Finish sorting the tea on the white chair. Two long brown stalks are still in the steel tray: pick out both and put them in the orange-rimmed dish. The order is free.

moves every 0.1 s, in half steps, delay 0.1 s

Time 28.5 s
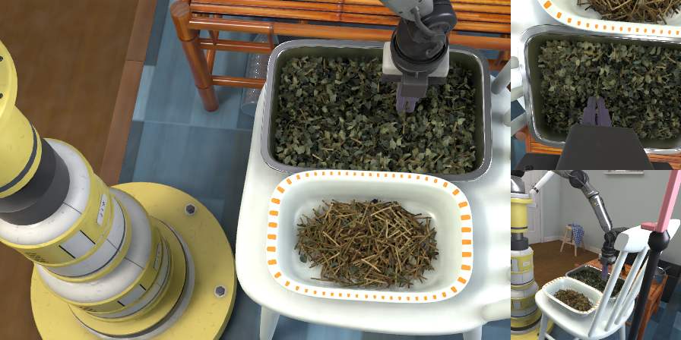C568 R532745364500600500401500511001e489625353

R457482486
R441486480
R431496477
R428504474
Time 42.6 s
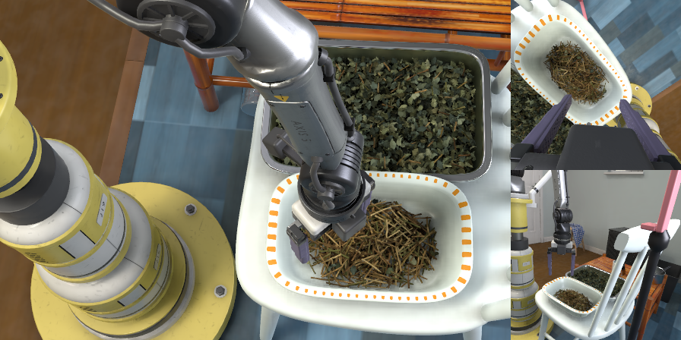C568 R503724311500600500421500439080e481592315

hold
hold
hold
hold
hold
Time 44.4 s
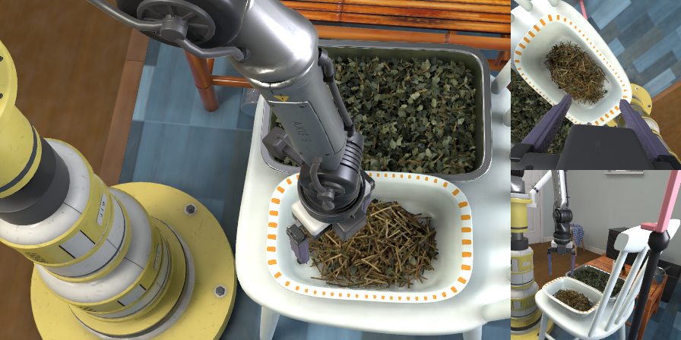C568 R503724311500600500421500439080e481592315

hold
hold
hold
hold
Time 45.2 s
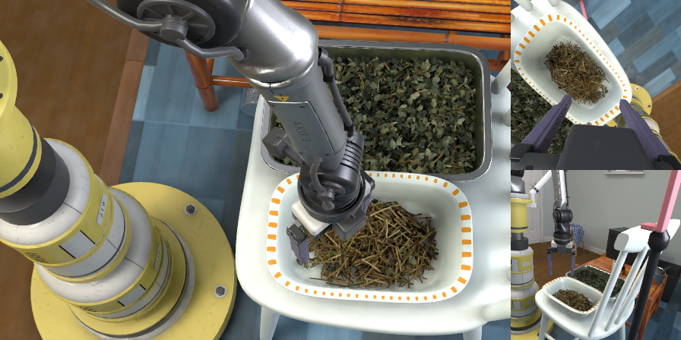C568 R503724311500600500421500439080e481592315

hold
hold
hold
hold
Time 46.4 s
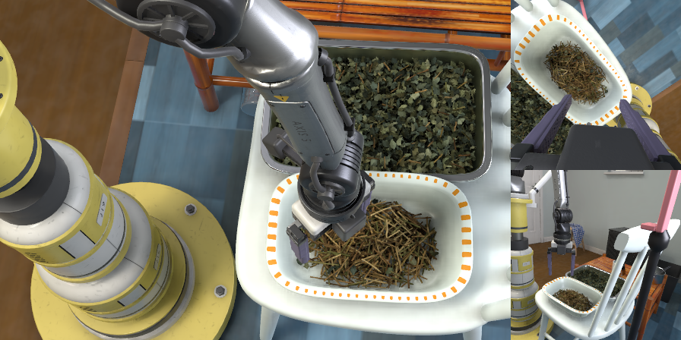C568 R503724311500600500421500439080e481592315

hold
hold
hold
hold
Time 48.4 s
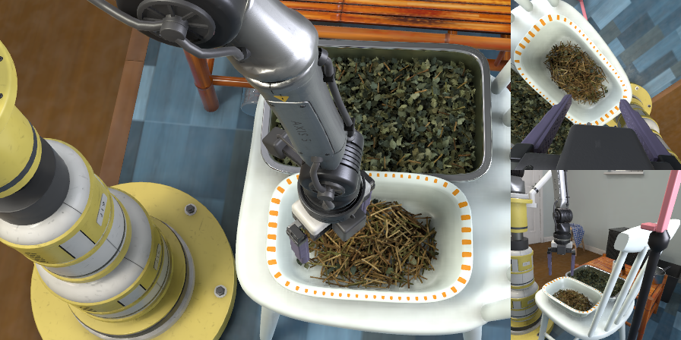C568 R503724311500600500421500439080e481592315

hold
hold
hold
hold
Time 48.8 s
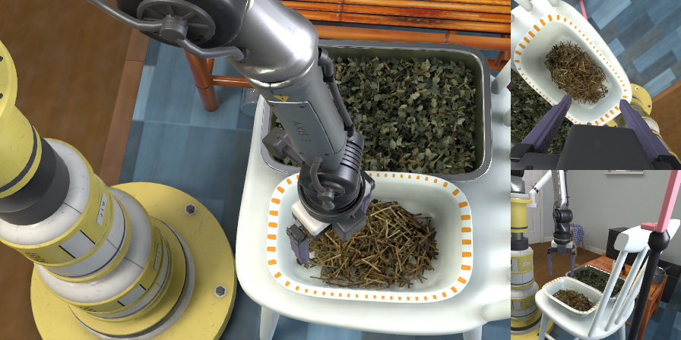C568 R503724311500600500421500439080e481592315

hold
hold
hold
hold
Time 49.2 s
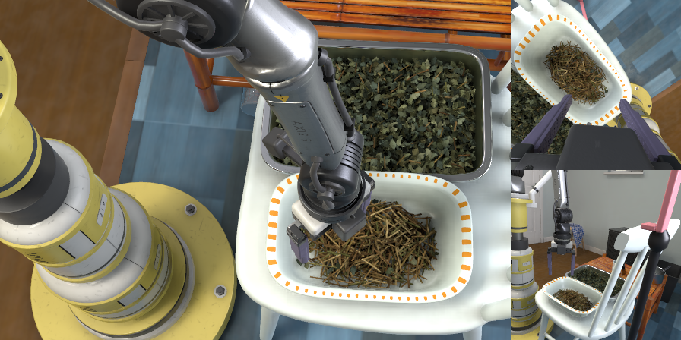C568 R503724311500600500421500439080e481592315

hold
hold
hold
hold
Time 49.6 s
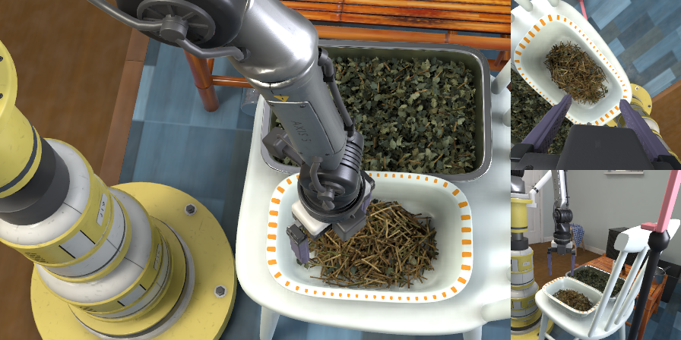C568 R503724311500600500421500439080e481592315

hold
hold
hold
hold
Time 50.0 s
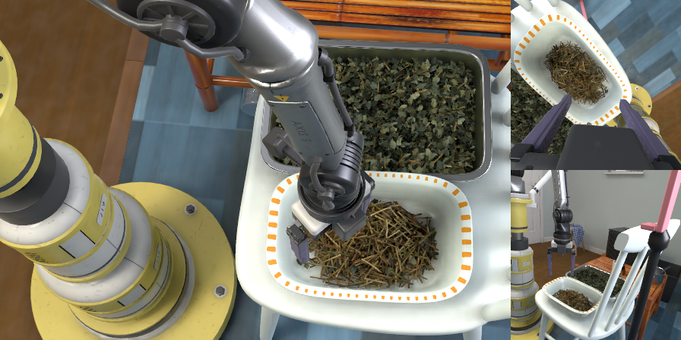C568 R503724311500600500421500439080e481592315

hold
hold
hold
hold
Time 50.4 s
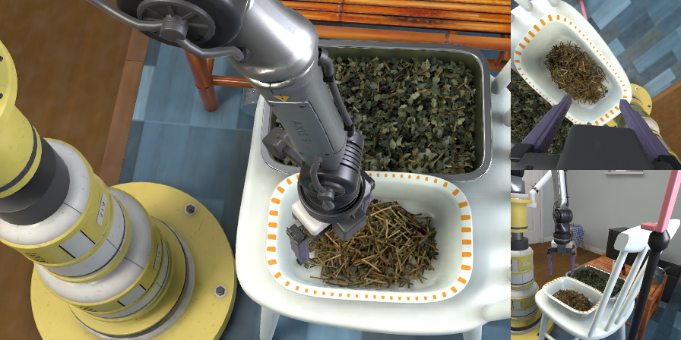C568 R503724311500600500421500439080e481592315

hold
hold
hold
hold
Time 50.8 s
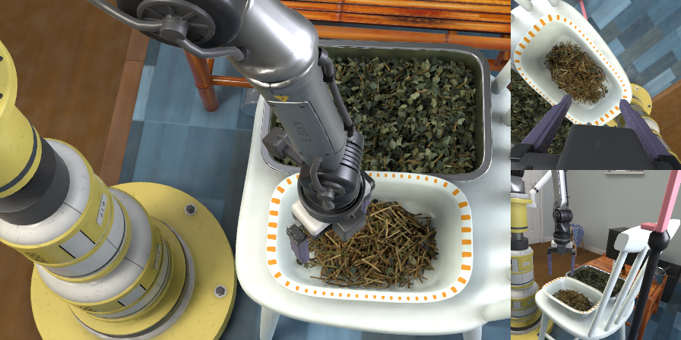C568 R503724311500600500421500439080e481592315

hold
hold
hold
hold
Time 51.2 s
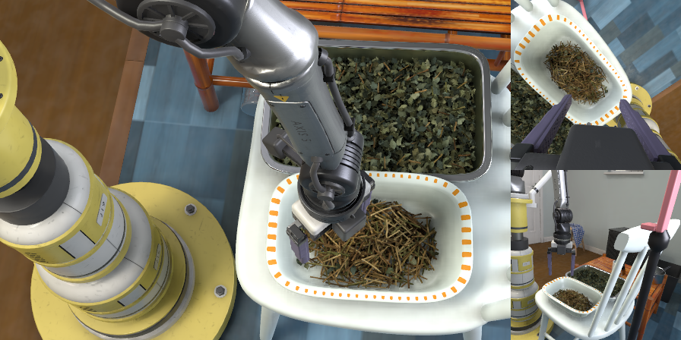C568 R503724311500600500421500439080e481592315

hold
hold
hold
hold
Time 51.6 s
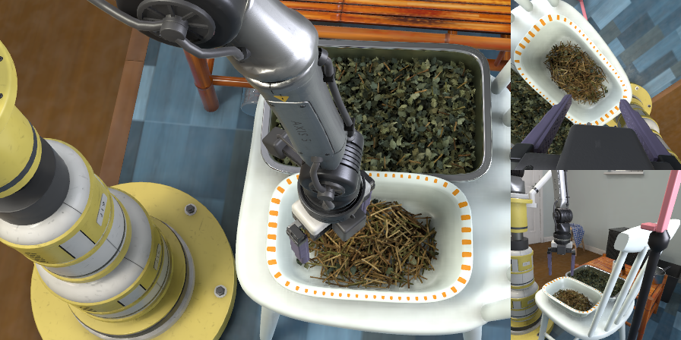C568 R503724311500600500421500439080e481592315

hold
hold
hold
hold
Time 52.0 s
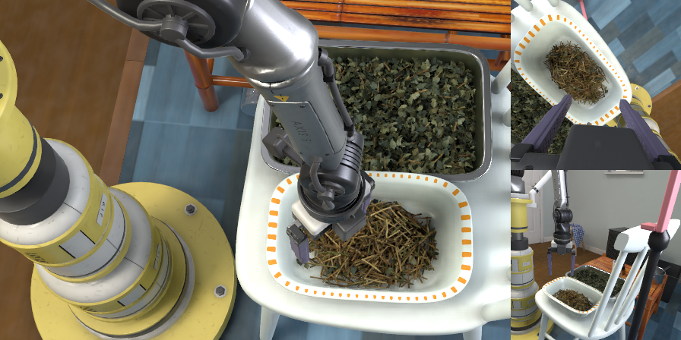C568 R503724311500600500421500439080e481592315

hold
hold
hold
hold
hold
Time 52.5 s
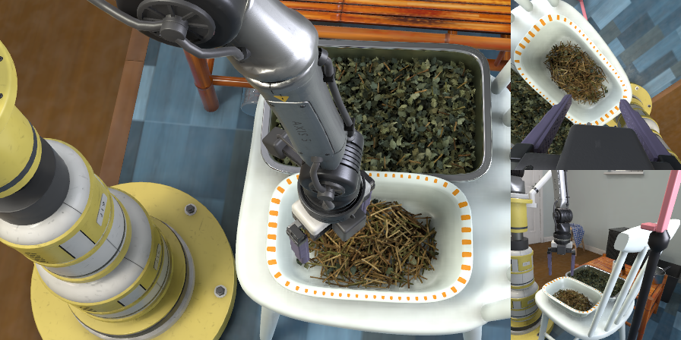C568 R503724311500600500421500439080e481592315

hold
hold
hold
hold
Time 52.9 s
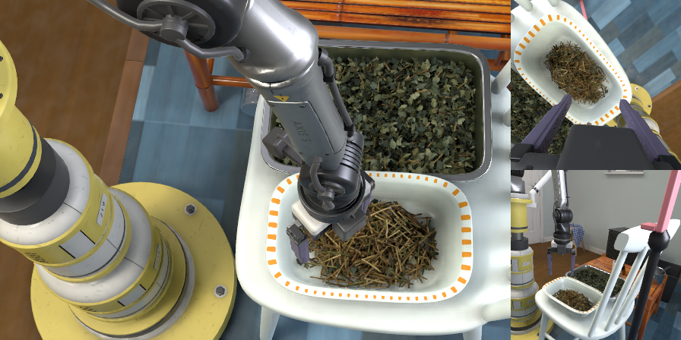C568 R503724311500600500421500439080e481592315

hold
hold
hold
hold
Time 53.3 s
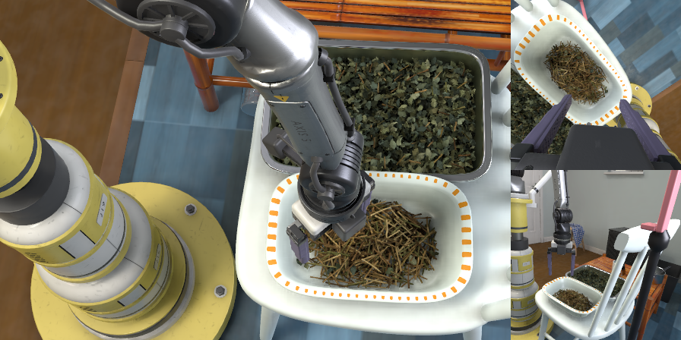C568 R503724311500600500421500439080e481592315

hold
hold
hold
hold
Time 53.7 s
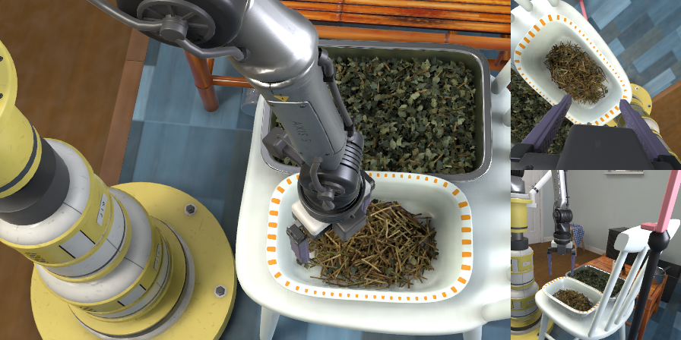C568 R503724311500600500421500439080e481592315

hold
hold
hold
hold
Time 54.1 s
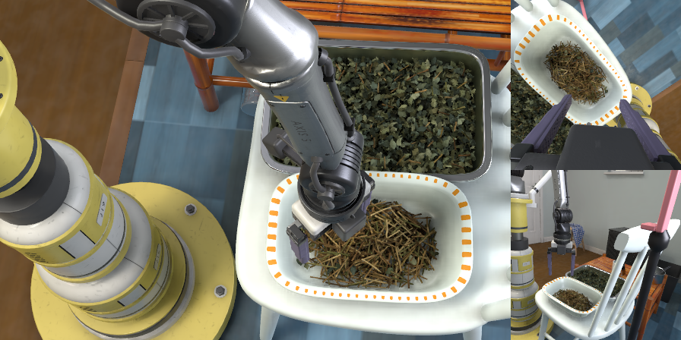C568 R503724311500600500421500439080e481592315

hold
hold
hold
hold
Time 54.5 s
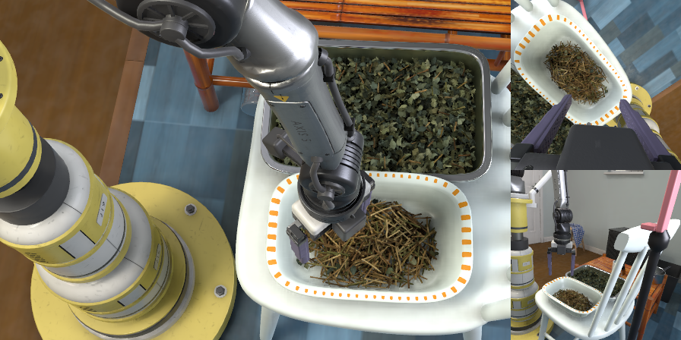C568 R503724311500600500421500439080e481592315

hold
hold
hold
hold
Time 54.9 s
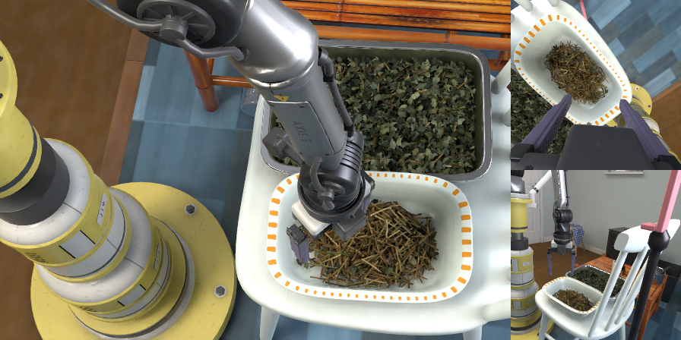C568 R503724311500600500421500439080e481592315

hold
hold
hold
hold
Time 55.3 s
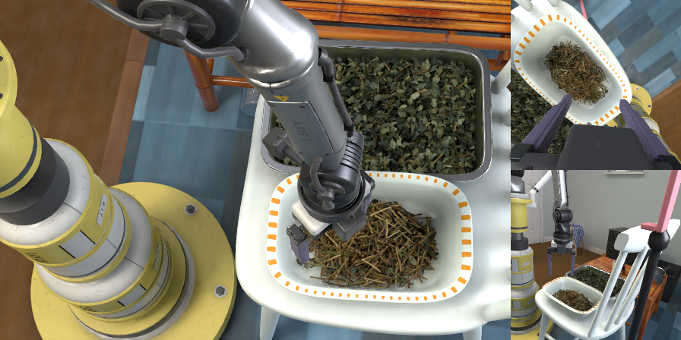C568 R503724311500600500421500439080e481592315

hold
hold
hold
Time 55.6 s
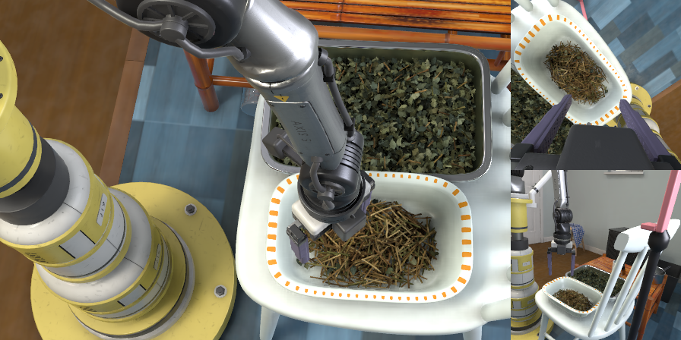C568 R503724311500600500421500439080e481592315

hold
hold
hold
hold
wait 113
done
